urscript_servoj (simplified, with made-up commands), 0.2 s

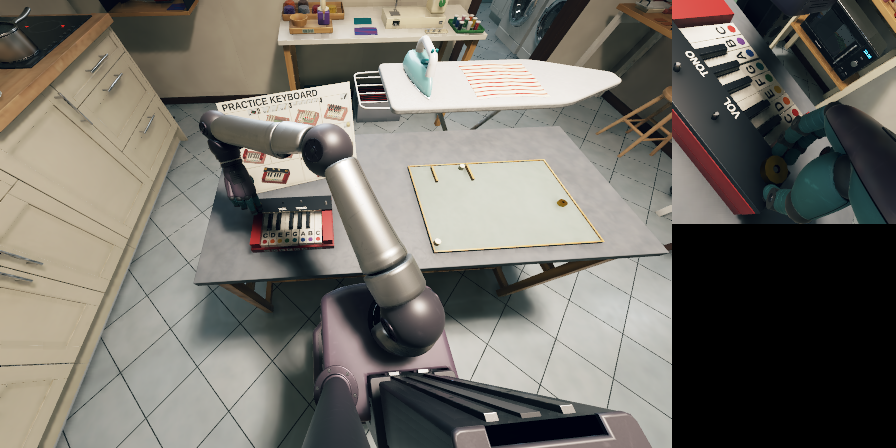R joints -26 65 41 47 -14 107 -144, 438 374 78, -2 2 -100, -94 -34 1, 28, tips 15 26 125, 23 68 126, 6 68 125, -10 41 66, -21 39 60. Torso joints 577. Base. Head -4 60. Camera 9 151 666, 50 -4 -87, -8 -100 0
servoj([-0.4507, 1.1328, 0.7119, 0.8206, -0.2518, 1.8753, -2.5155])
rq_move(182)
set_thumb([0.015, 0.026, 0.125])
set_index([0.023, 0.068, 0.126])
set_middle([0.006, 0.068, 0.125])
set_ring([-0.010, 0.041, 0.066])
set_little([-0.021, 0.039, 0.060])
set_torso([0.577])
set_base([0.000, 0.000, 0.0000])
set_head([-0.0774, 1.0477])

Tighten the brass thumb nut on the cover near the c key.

servoj([-0.4729, 1.1418, 0.7053, 0.7987, -0.2821, 1.9119, -2.5551])
rq_move(206)
set_thumb([0.016, 0.037, 0.122])
set_index([0.023, 0.064, 0.125])
set_middle([0.006, 0.063, 0.124])
set_ring([-0.010, 0.040, 0.065])
set_little([-0.021, 0.039, 0.059])
set_base([0.000, 0.000, 0.0001])
